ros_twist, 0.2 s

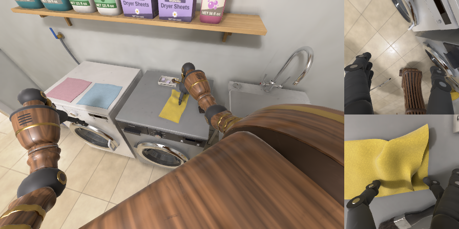R 662 -451 19, 8 4 -100, 60 -80 2, 96, tips 0 -58 145, 23 103 129, 0 56 147, -23 102 130. L 699 237 90, 0 0 -100, 0 -100 0, 126, tips 0 76 145, 23 -74 147, 0 -74 147, -23 -74 147. Camera 115 -38 675, 54 -32 -78, -51 -86 0

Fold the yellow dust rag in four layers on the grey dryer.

right_twist: {linear: {x: 0.000, y: 0.000, z: 0.000}, angular: {x: 0.00, y: 0.00, z: 0.00}}
right_gripper: {position: 0.112}
right_thumb: {thumb_x: 0.000, thumb_y: -0.017, thumb_z: -0.002}
right_index: {index_x: 0.000, index_y: 0.000, index_z: 0.000}
right_middle: {middle_x: 0.000, middle_y: 0.000, middle_z: 0.000}
right_ring: {ring_x: 0.000, ring_y: 0.000, ring_z: 0.000}
left_twist: {linear: {x: 0.000, y: 0.000, z: 0.000}, angular: {x: 0.00, y: 0.00, z: 0.00}}
left_gripper: {position: 0.126}
left_thumb: {thumb_x: 0.000, thumb_y: 0.000, thumb_z: 0.000}
left_index: {index_x: 0.000, index_y: 0.000, index_z: 0.000}
left_middle: {middle_x: 0.000, middle_y: 0.000, middle_z: 0.000}
left_ring: {ring_x: 0.000, ring_y: 0.000, ring_z: 0.000}
